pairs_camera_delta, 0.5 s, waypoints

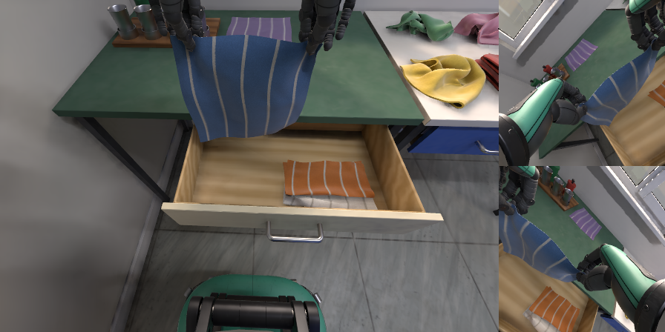R 95 -185 297, 1 52 85, -14 -84 52, 0, tips 15 46 122, 21 55 126, 4 52 124, -13 49 122, -27 51 110. L -94 -192 301, 1 52 85, -22 83 -51, 0, tips 16 -48 121, 22 -57 125, 4 -55 124, -12 -52 122, -28 -54 110. Base. Camera 1152, -1 -52 -85

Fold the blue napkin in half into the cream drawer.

R: position x=-1 y=+38 z=+43 rotation rx=-3.8 ry=+0.0 rz=+0.1 thumb thumb_x=+2 thumb_y=+15 thumb_z=-7 index index_x=-1 index_y=-13 index_z=-5 middle middle_x=+0 middle_y=-3 middle_z=-2 little little_x=+0 little_y=+0 little_z=+0 | L: position x=-1 y=+37 z=+43 rotation rx=-3.9 ry=+0.0 rz=+0.0 thumb thumb_x=+1 thumb_y=-12 thumb_z=-6 index index_x=-2 index_y=+11 index_z=-4 middle middle_x=+0 middle_y=+4 middle_z=-1 ring ring_x=+0 ring_y=+0 ring_z=+0 little little_x=+0 little_y=+0 little_z=+0 | base forward=+0 left=+0 turn_left=+0.0
